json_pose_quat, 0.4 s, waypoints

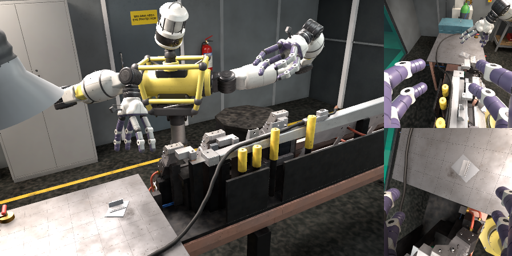R 739 -68 289, 39 5 -92, -59 -75 -29, 202, tips 29 -117 235, 29 117 235, -29 117 234, -29 -116 235. L 491 576 596, 59 -66 -46, -75 -66 -1, 108, tips 29 72 235, 29 -62 235, -29 -62 235, -29 61 235. Camera 1993 412 938, -91 -14 -40, -13 99 -5
{"right": {"position": [0.739, -0.068, 0.289], "rotation": [0.095, -0.919, 0.339, -0.177], "gripper": 0.202, "thumb": [0.029, -0.117, 0.235], "index": [0.029, 0.117, 0.235], "middle": [-0.029, 0.117, 0.234], "ring": [-0.029, -0.116, 0.235]}, "left": {"position": [0.491, 0.576, 0.596], "rotation": [0.210, 0.776, -0.354, 0.477], "gripper": 0.108, "thumb": [0.029, 0.072, 0.235], "index": [0.029, -0.062, 0.235], "middle": [-0.029, -0.062, 0.235], "ring": [-0.029, 0.061, 0.235]}}

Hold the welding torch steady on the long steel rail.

{"right": {"position": [0.688, -0.012, 0.355], "rotation": [0.168, -0.929, 0.275, -0.179]}, "left": {"position": [0.445, 0.640, 0.564], "rotation": [0.190, 0.804, -0.380, 0.417], "gripper": 0.073, "thumb": [0.029, 0.054, 0.235], "index": [0.029, -0.042, 0.235], "middle": [-0.029, -0.042, 0.235], "ring": [-0.029, 0.042, 0.235]}}
